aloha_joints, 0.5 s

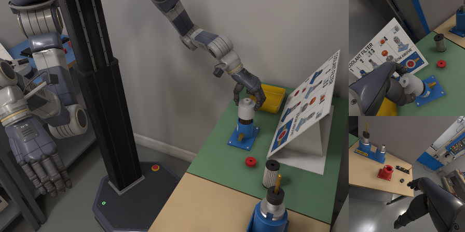R joints 25 37 16 109 15 -115 -31, 443 -392 329, 0 0 -100, 100 0 0, 96, tips 15 -12 123, 21 106 124, 4 106 125, -13 107 122, -28 104 102. L joints 80 33 -92 107 8 -77 46, 466 289 159, 0 0 -100, -91 -40 0, 51, tips 15 -13 125, 23 -80 125, 5 -79 125, -10 -40 61, -21 -40 55. Torso joints 714. Base. Camera 992 -455 838, -62 47 -63, 65 75 -7
[1.388, 0.574, -1.611, 1.871, 0.132, -1.341, 0.797, 0.53, 0.015, -0.013, 0.125, 0.023, -0.080, 0.125, 0.005, -0.079, 0.125, -0.010, -0.040, 0.061, -0.021, -0.040, 0.055, 0.442, 0.649, 0.287, 1.901, 0.261, -2.012, -0.542, 1.00, 0.015, -0.012, 0.123, 0.021, 0.106, 0.124, 0.004, 0.106, 0.125, -0.013, 0.107, 0.122, -0.028, 0.104, 0.102, 0.714, 0.000, 0.000, 0.000]

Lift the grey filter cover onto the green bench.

[1.199, 0.711, -1.404, 1.997, 0.276, -1.577, 0.828, 0.38, 0.017, -0.045, 0.117, 0.022, -0.062, 0.122, 0.005, -0.062, 0.120, -0.010, -0.041, 0.057, -0.021, -0.040, 0.052, 0.443, 0.649, 0.288, 1.901, 0.262, -2.012, -0.543, 1.00, 0.015, -0.012, 0.123, 0.021, 0.106, 0.124, 0.004, 0.106, 0.125, -0.013, 0.107, 0.122, -0.028, 0.104, 0.102, 0.715, 0.000, 0.000, 0.000]
